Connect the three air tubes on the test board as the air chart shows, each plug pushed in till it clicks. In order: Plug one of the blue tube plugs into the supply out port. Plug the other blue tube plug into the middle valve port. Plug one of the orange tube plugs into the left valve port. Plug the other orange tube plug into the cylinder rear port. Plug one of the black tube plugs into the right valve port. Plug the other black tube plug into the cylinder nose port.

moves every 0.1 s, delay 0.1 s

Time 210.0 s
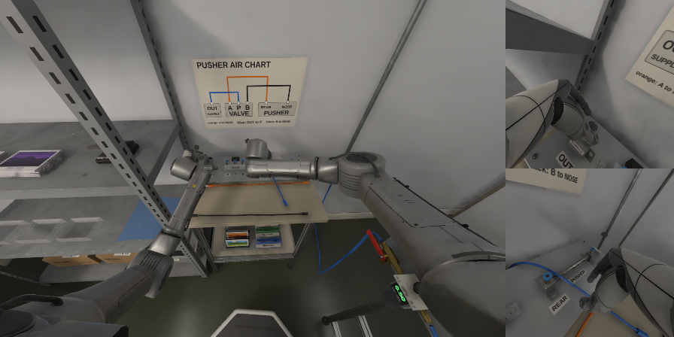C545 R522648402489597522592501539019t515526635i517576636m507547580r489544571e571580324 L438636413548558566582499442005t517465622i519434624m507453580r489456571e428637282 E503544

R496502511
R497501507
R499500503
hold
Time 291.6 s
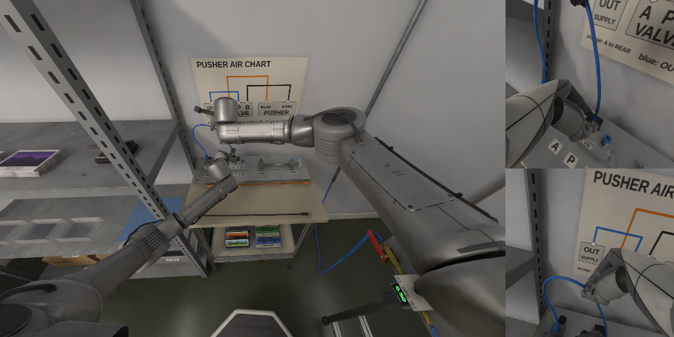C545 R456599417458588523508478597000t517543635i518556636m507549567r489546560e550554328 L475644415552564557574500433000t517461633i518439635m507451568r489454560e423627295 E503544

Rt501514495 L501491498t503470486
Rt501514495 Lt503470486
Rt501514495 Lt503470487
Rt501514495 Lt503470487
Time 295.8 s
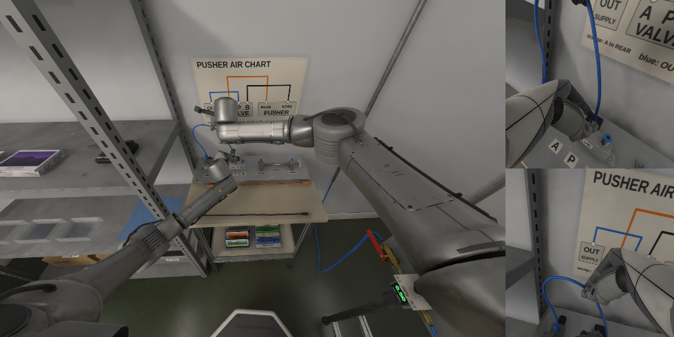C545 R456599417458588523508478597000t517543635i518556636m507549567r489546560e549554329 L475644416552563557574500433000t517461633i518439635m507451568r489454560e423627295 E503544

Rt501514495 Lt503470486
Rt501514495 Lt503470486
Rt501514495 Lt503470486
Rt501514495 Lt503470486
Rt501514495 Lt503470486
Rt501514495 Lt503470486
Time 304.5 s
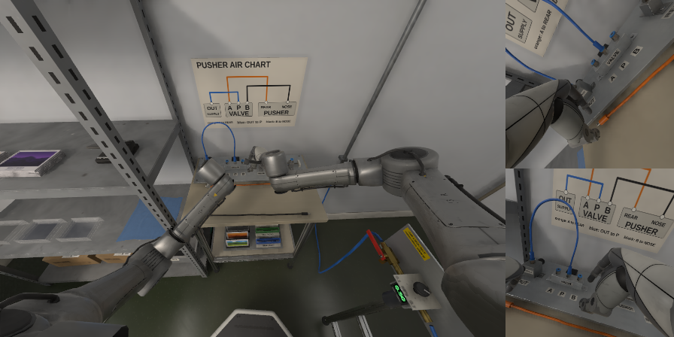C545 R498634390461589522506478597022t514524634i516577635m507547581r489544571e595573320 L449652384464593504506507400018t515474634i516424635m507453580r489457571e425636284 E503544

R517528495500500499500
R516525494e507516491
R514521495
R511518496
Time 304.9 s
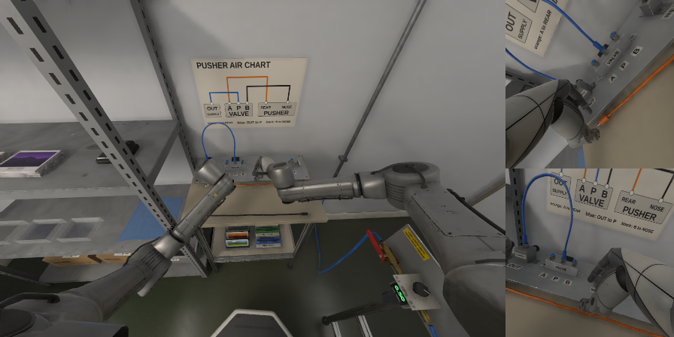C545 R505646388462590522505478597022t514524634i516577635m507547581r489544571e600581315 L449653384464593504506507400018t515474634i516424635m507453580r489457571e425636284 E503544

R508515496
R506511497
R504505498501500499500e500502500
hold
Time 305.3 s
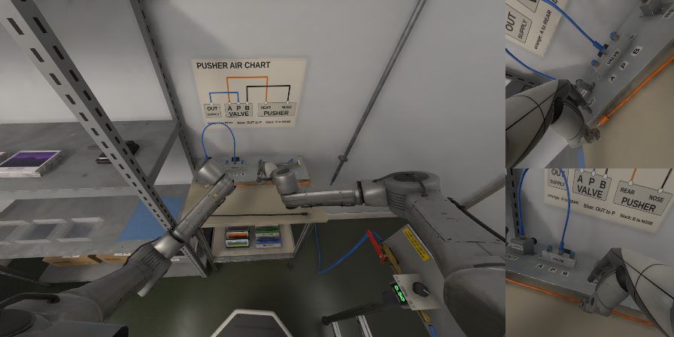C545 R508652387462590522505478597022t514524634i516577635m507547581r489544571e602586312 L449653384464593504506507400018t515474634i516424635m507453580r489457571e425636284 E503544

R500499499500500500500
hold
hold
R500501499 L500501499
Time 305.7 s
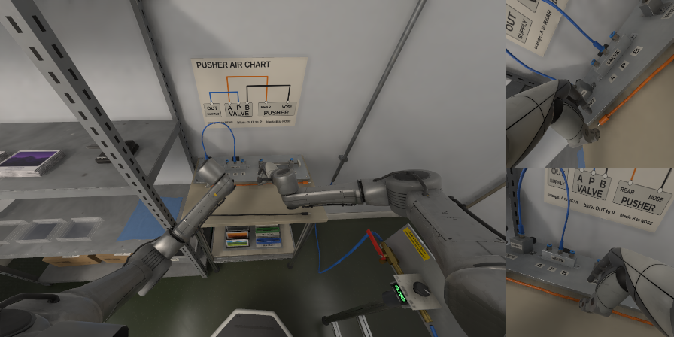C545 R509652387463590523505478597022t514524634i516577635m507547581r489544571e602585313 L449652384464593504506507400018t515474634i516424635m507453580r489457571e425636284 E503544

R500504500 L500504498
R500505500 L500505498
R500505499 L500505498
R500505499 L500505499
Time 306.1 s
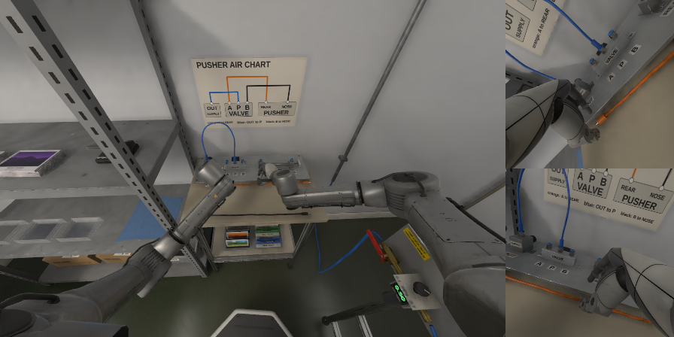C545 R509654387463590523505478597022t514524634i516577635m507547581r489544571e601587312 L449654383464593504506507400018t515474634i516424635m507453580r489457571e425636283 E503544

R500505499 L500505499
R500505499 L500505499
R500505499 L500505498
R500504500 L500505498
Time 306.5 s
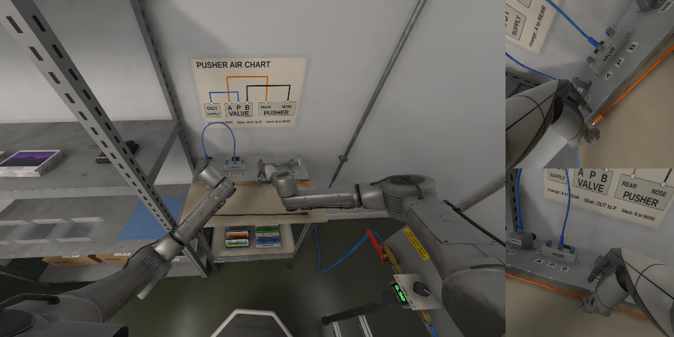C545 R509656387463590523505478597022t514524634i516577635m507547581r489544571e601589312 L449657383464593504506507400018t515474634i516424635m507453580r489457571e425636283 E503544

R500504500 L500504499
R500505499 L500504499
R500505499 L500504499
R500505499 L500503498
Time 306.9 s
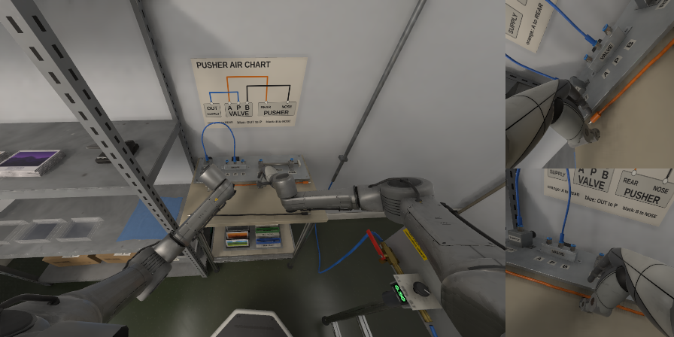C545 R509659388463590523505478597022t514524634i516577635m507547581r489544571e600590311 L449659383464593504506507400018t515474634i516424635m507453580r489457571e425637282 E503544

R500504499 L500502499
L500502499
L500502499
L500501499
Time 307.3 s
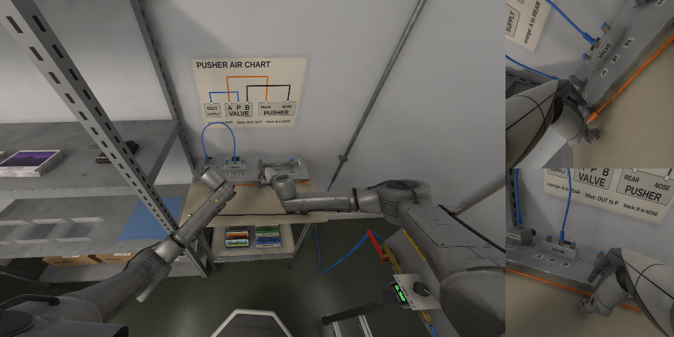C545 R509660388463590523505478597022t514524634i516577635m507547581r489544571e600592310 L449660383464593504506507400018t515474634i516424635m507453580r489457571e425637281 E503544

L500501499
L500499499
hold
hold
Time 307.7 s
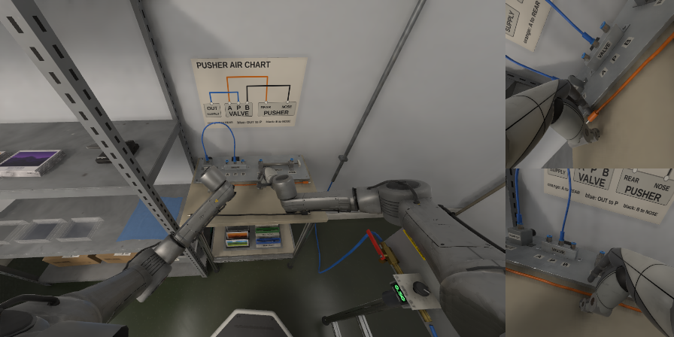C545 R509660388463590523505478597022t514524634i516577635m507547581r489544571e600592311 L449661383464593504506507400018t515473634i516424635m507453580r489457571e425637281 E503544

hold
hold
hold
Lt500498500i500503500
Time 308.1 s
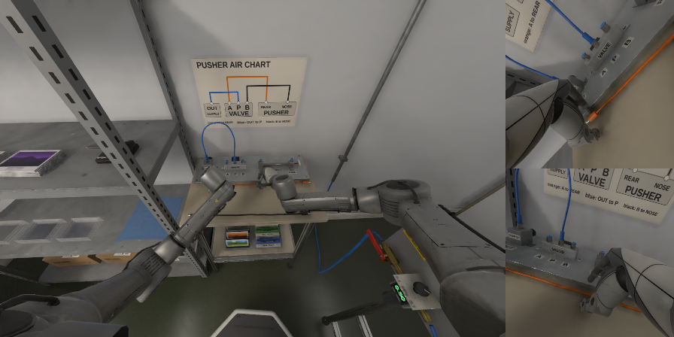C545 R509660388463590523505478597022t514524634i516577635m507547581r489544571e600592311 L449661383464593504506507400018t515473634i516424635m507453580r489457571e425637281 E503544

Lt500496500i500504500
hold
Lt500496500i500504500
Lt500497500i500504500
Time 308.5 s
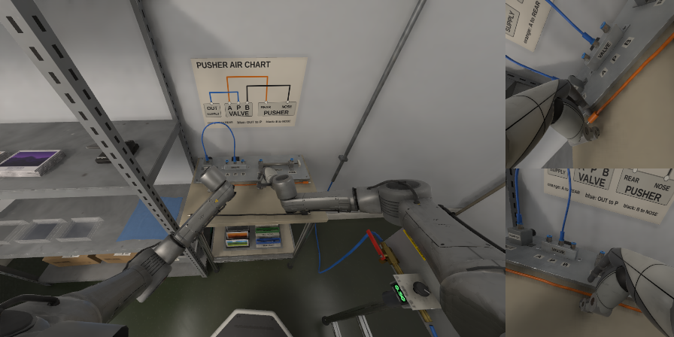C545 R509660388463590523505478597022t514524634i516577635m507547581r489544571e600592311 L449661383464593504506507400014t515470634i516427635m507453580r489457571e425637281 E503544

Lt500497500i500504500
Lt500497500i500505500
Lt500497500i500505500
Lt501496500i501505500
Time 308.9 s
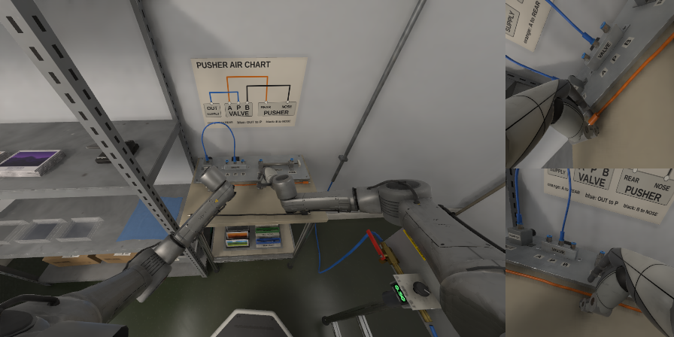C545 R509660388463590523505478597022t514524634i516577635m507547581r489544571e600592311 L449661383464593504506507400008t516467634i516432635m507453580r489457571e425637281 E503544

Li501505500
Lt501496500i501505500
Lt500496500i500505500
Li500501500
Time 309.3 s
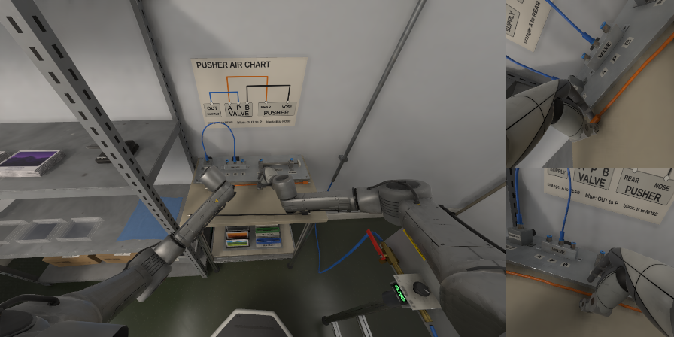C545 R509660388463590523505478597022t514524634i516577635m507547581r489544571e600592310 L449661383464593504506507400002t516463634i517437636m507453580r489457571e425637281 E503544

Lt500498499i500504498m500500499
Lt500494498i501509497m500500497r500500497
Lt500494498m500500496
Lt500492498r500500497
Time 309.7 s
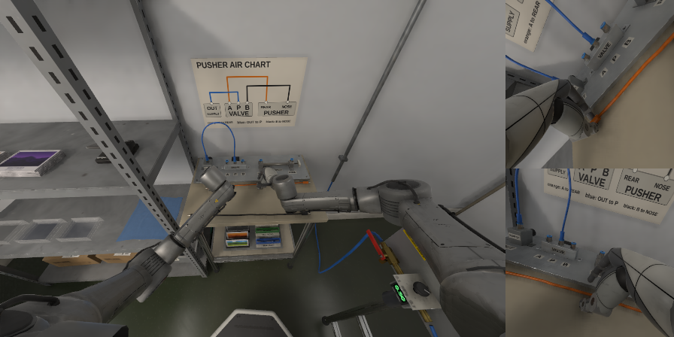C545 R509660388463590523505478597022t514524634i516577635m507547581r489544571e600592310 L449661383464593504506507400001t516463634i517439635m507453579r489457570e425637281 E503544

Lt500492498m500500497r500500497
Lt500492498m500500497r500500497
Lt500492497m500500497r500500497
Lt500492497i501508497m500500497r500499497
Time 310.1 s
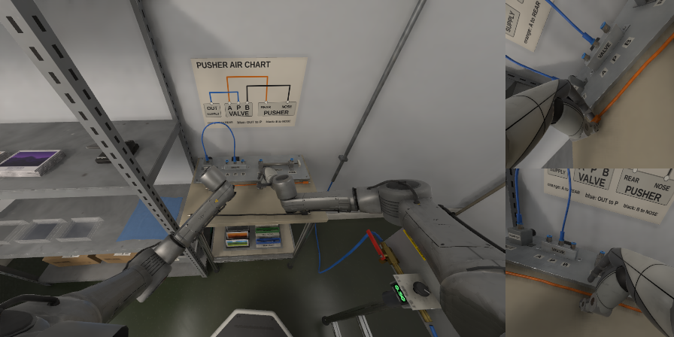C545 R509660388463590523505478597022t514524634i516577635m507547581r489544571e600592311 L449661383464593504506507400000t516462634i517439636m507453574r489456565e425637281 E503544

Lt500492497m500500497r500499497
Lt500492498m500500497r500499497
L499500499t500492498m500500497r500499498
Lt500492498m500500497
Lt500491498m500499497r500498499
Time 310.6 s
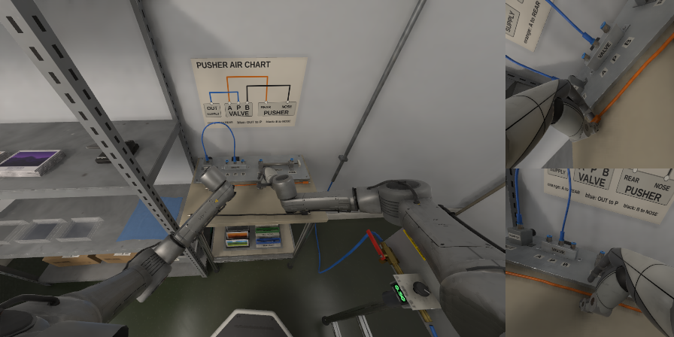C545 R509660388463590523505478597022t514524634i516577635m507547581r489544571e600592311 L449661383464593504506507400000t516463634i517440635m507453571r489455561e425637281 E503544

Lt500491498
Lt500492498
Rt500502500i500499500 Lt500492498
Rt501505500i500495500 L500501500498500500500t500492498
Rt501505500 L500501500495500500500t500492498
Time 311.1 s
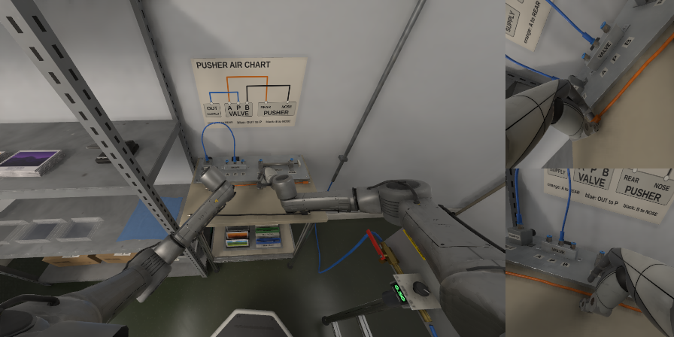C545 R509660388463590523505478597022t514524634i516577635m507547580r489544571e600592311 L449661383464593504506507400000t516462634i517440635m507452568r489453560e425637281 E503544

Rt501505500i500495500 L499501501494500500500t500492497
Rt500502500 L499501500494500500500t500492497
Rt501506499i501494499m500500498r500500498 Lt500492498
Rt500501500i500498500m499500500r500500501 L500501499t500492498
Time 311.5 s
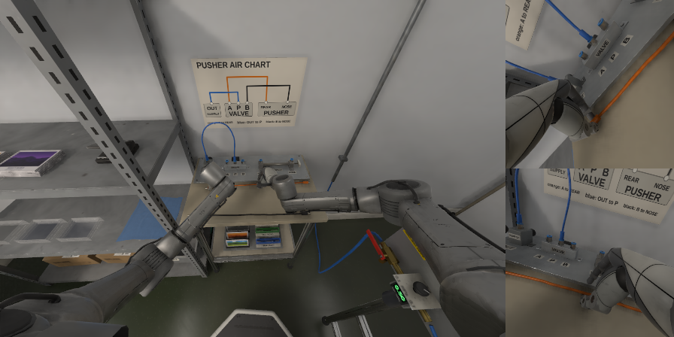C545 R509660388463590523505478597014t515530634i516572635m507547580r489544571e600592311 L449661384463593498506501400001t516462634i517440635m507452568r489453560e427636284 E503544

Rt500503499i500497499m500500499r500500501 Lt500492498
Rt499498500i499502500m500500501 L500498499t500492498
L501481498505500500500t500492498
L503461498510500500500t500491498
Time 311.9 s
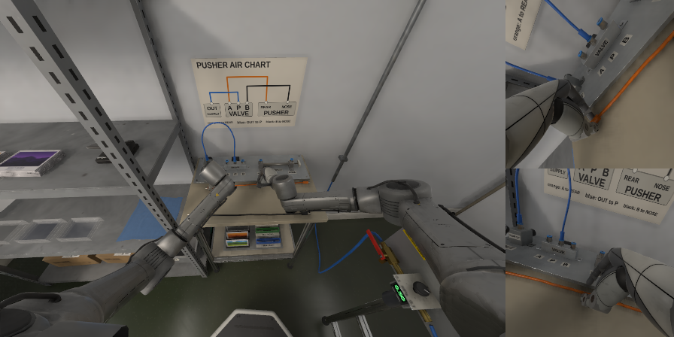C545 R509660388463590523505478597009t516533634i517569635m507547580r489544572e600592311 L449661384463593496506499400001t516462634i517440635m507452568r489453560e427635285 E503544

L505451497512500500500t500491497i501507498
L507449497513500501500t500494498i501505498
L508450498513499501500t500496499i501504499e499495507
L500501499499500500500t499503502i499496502m500501513r500503511
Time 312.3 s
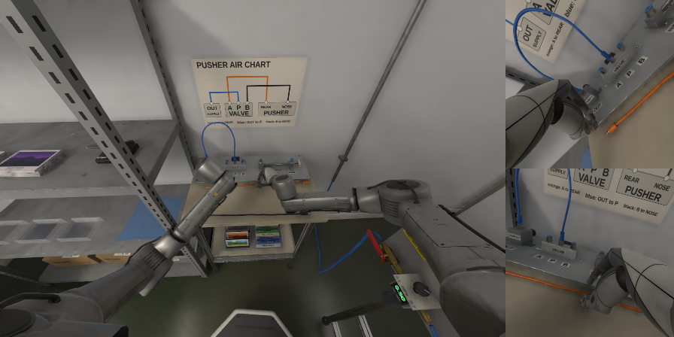C545 R509660388463590523505478597012t515531634i516570635m507547580r489544572e600592311 L451643383463592512506515401000t517457633i518444634m507452568r489453560e426636284 E503544

L496522500t500500501i500499502
Lt501498501i500501501r500502509
Lt501495500
Lt500499499i500503499
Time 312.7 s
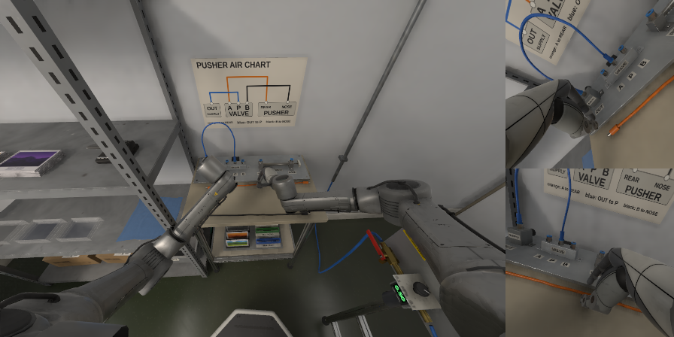C545 R509660388463590523505478597012t515531634i516570635m507547580r489544572e600592310 L451643383463592511506514401000t517458634i518442636m507453579r489456570e426635284 E503544

Lt501495498i501507498m500500499r500500499
Lt500498499i500501500
Lt497512503i498483503
Lt495527503i497462502
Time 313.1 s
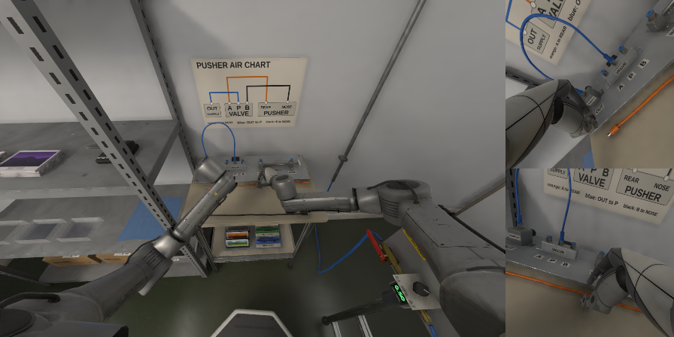C545 R509660388463590523505478597012t515531634i516570635m507547580r489544572e600592311 L451643383463592511506514401000t517457634i518444636m507453580r489456571e426635285 E503544

Lt493545500i499450498m500500501r500500501
Lt494536498
Lt496525496
Lt498513497i500488497
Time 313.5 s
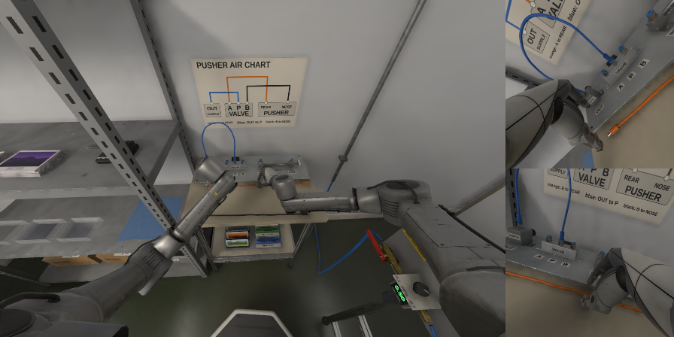C545 R509660388463590523505478597012t515531634i516570635m507547580r489544572e600592310 L451643383463592511506514401055t511497636i516400637m507453580r489456571e426635284 E503544

hold
Lt500501500i500496499
L499500499500500499500t501494500i500503500
L499502499500500498500t502491501i500508501
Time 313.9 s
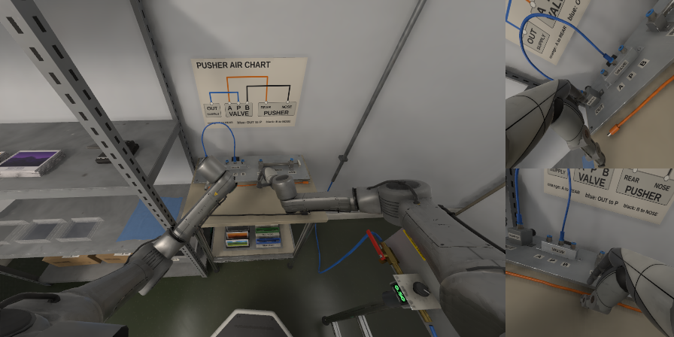C545 R509660388463590523505478597012t515531634i516570635m507547580r489544572e600592310 L451643383463592511506514401073t509510633i516389635m507453580r489456571e426635284 E503544

L498504499499500497500t502490500i500510500
L498506499499499495500i500510500
L498508499499499494500i500510498
L498509500498499493500t501498498i500510494
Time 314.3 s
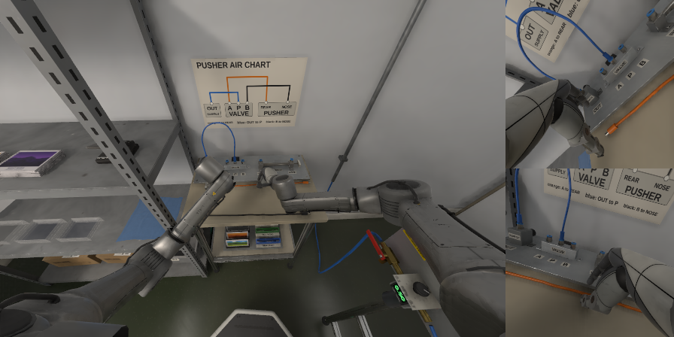C545 R509660388463590523505478597012t515531634i516570635m507547580r489544572e600592310 L451645383468594510507512401054t511497635i516401635m507453580r489456571e426636283 E503544

L497511500498499492500t501495499i500510491
L496511500498499492500t502492496i500509490
L496511499498499492500t502490493i500509494
L497511500498499491500t503490490i501510497
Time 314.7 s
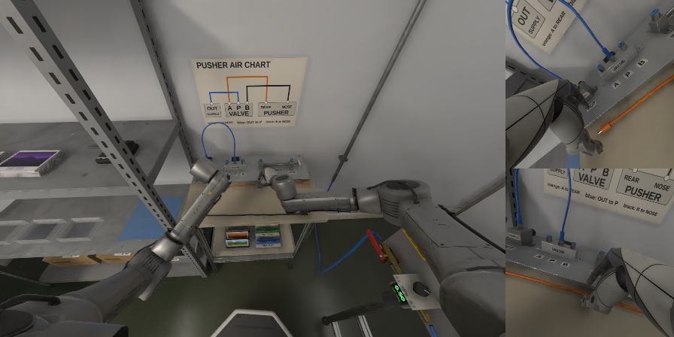C545 R509660388463590523505478597012t515531634i516570635m507547580r489544572e600592310 L450650384478597506509509401042t512492633i517415626m507453580r489456571e426637282 E503544

L497512500498499492500t502490492i501510499
L497511499498499492500t502490496i501505500
L497510499498500493500t501492498i500505500
L497508500499500494500t501494500
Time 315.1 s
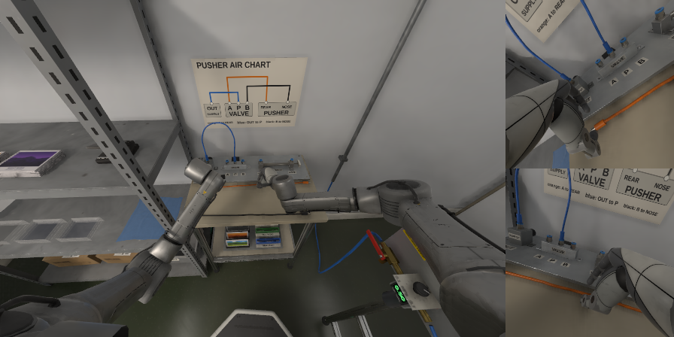C545 R509660388463590523505478597012t515531634i516570635m507547580r489544572e600592310 L449655384490599503512504401023t515479622i518427623m507453580r489456571e425638280 E503544

L498506500499499495500t501495500
L499504500499499496500t500497500i500501500
L499502499t501496500
Lt500498499i500503499m500500499r500500499
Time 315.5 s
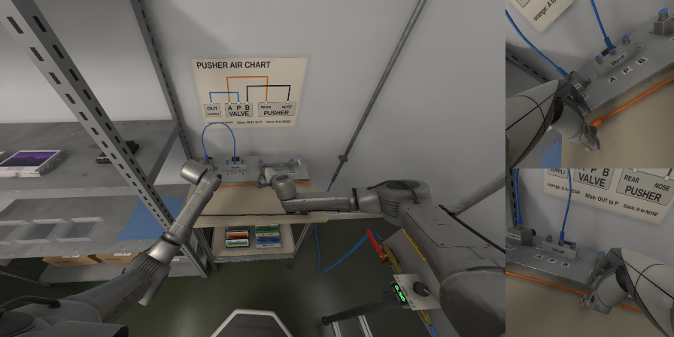C545 R509660388463590523505478597012t515531634i516570635m507547580r489544572e600592310 L448659384498600500513501401015t516472622i518429623m507453580r489456571e425638279 E503544

Lt500499500i500501500
Lm499500500r500501500
Lm500500501r500500501
L500500499t500499500i500499500
L501502499501500500500
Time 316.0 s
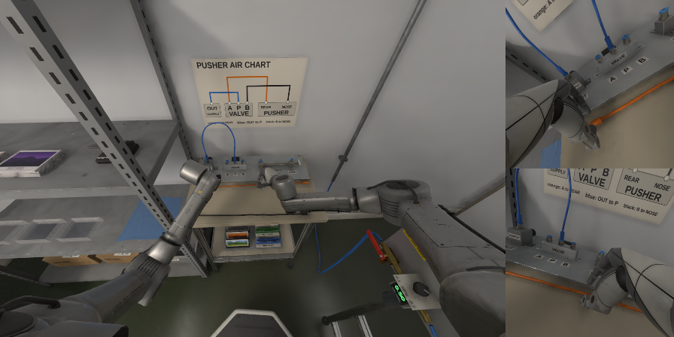C545 R509660388463590523505478597012t515531634i516570635m507547580r489544572e600592310 L448659384498600500513501401013t516471622i518430624m507453580r489457571e425638279 E503544

L501504499
L501505499501500500500t500499500
L501505499502500500500
L501505499
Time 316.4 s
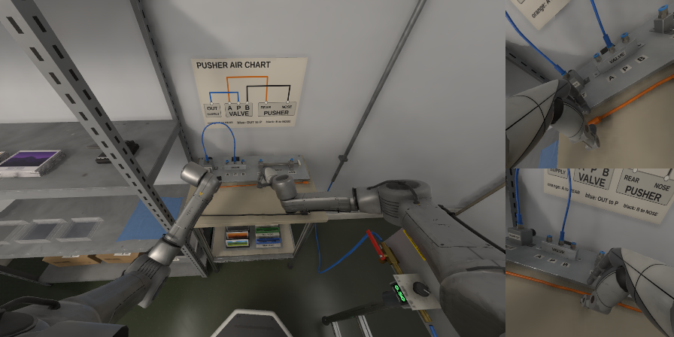C545 R509660388463590523505478597012t515531634i516570635m507547580r489544572e600592310 L448661384498600501513502401012t516470622i518429623m507453580r489456572e425639278 E503544

L501504499502500500500
L501503499
hold
L500500499
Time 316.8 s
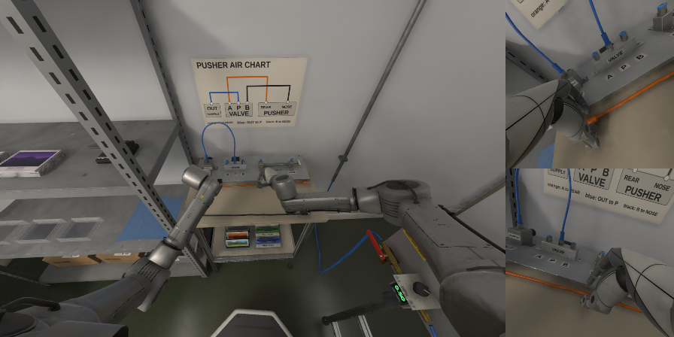C545 R509660388463590523505478597012t515531634i516570635m507547580r489544572e600592310 L448663384498600504513504401012t516469622i518429623m507453580r489456572e426640276 E503544

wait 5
L500500499
L500501499
L500501499
hold
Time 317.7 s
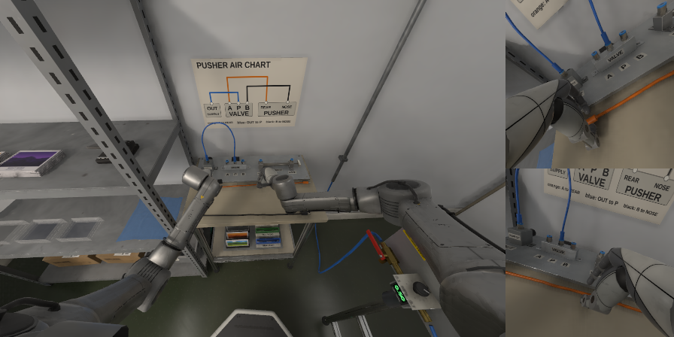C545 R509660388463590523505478597012t515531634i516570635m507547580r489544572e600592311 L448663384498600504513504401012t516469622i518430623m507453580r489456572e426640276 E503544

hold
Li500500501
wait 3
Lt500498500i500502500
Lt501495500i501505500
hold
Lt501495500i501505500
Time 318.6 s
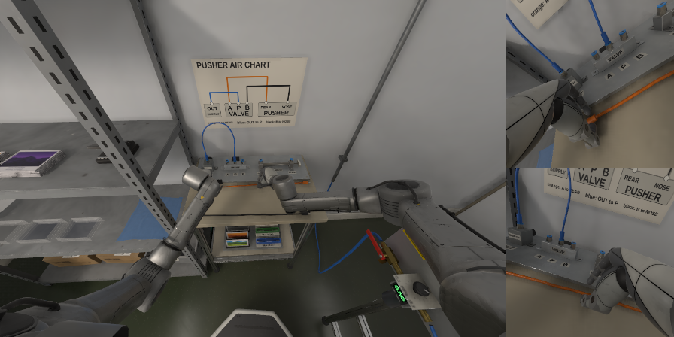C545 R509660388463590523505478597012t515531634i516570635m507547580r489544572e600592311 L448664384498600504513504401009t517467622i518432624m507453580r489456572e426640276 E503544

Lt501495500i500505500
Li500505500
Lt500499500i499500500
L500500499t500498499i500503498m500500499r500500499
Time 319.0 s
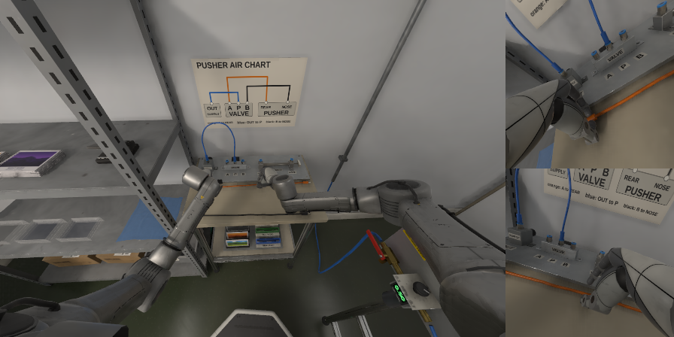C545 R509660388463590523505478597012t515531634i516570635m507547580r489544572e600592311 L448664384498600504513504401001t518462622i519437624m507453580r489456572e426640276 E503544

Lt500496498i501505497m500500496r500500497
hold
Lt500495499m500500496r500500497
L500500499t500495499m500500497r500500497
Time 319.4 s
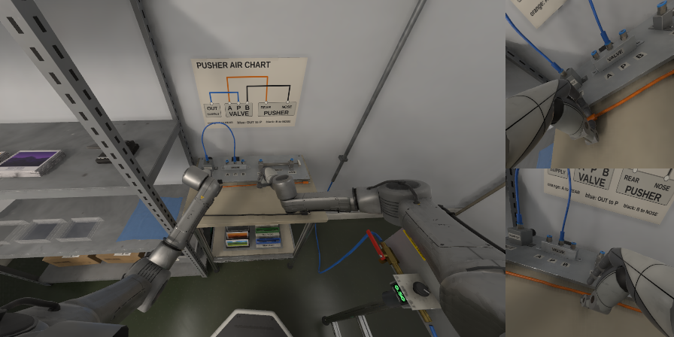C545 R509660388463590523505478597012t515531634i516570635m507547580r489544572e600592310 L448664384498600504513504401001t518462622i519438623m507453577r489456569e426640276 E503544

Lt500495499m500500497r500500497
Lt500496499m500500497r500500497
hold
Lt500496499m500500497r500499497
hold
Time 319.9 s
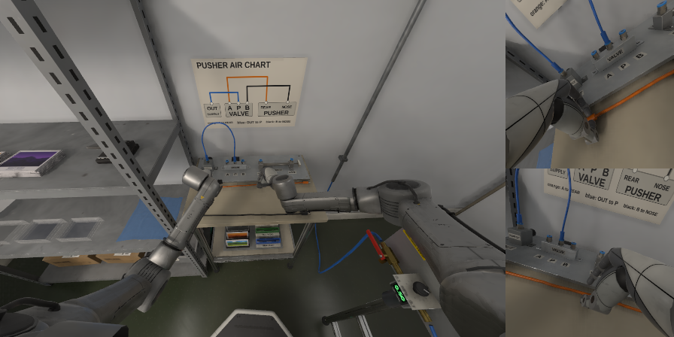C545 R509660388463590523505478597012t515531634i516570635m507547580r489544572e600592311 L448664384498600504513504401000t518462622i519438623m507453573r489456565e426640276 E503544

hold
Lt500496499m500499499r500499499
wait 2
L500501499t500496499i501503499
Lt499497499i500502500m500500501
Lt500498499m500501502r500500501
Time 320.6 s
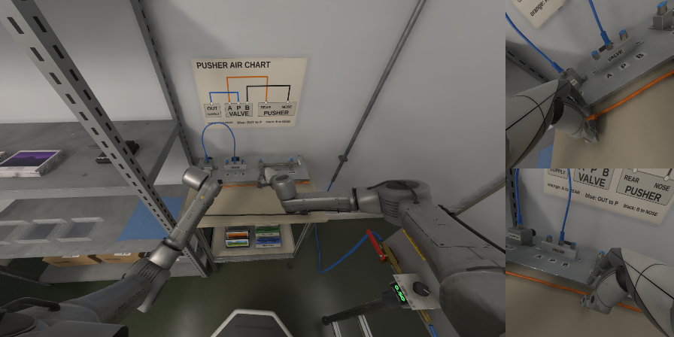C545 R509660388463590523505478597012t515531634i516570635m507547580r489544572e600592311 L448664384498600504513504401001t518462622i519438623m507452570r489455562e426640276 E503544

L500502500t500498499m500501503r500501502
Lt499498500i500502500r500501503
Lt499498500i500501500m500500503r500501503
Lt500498500
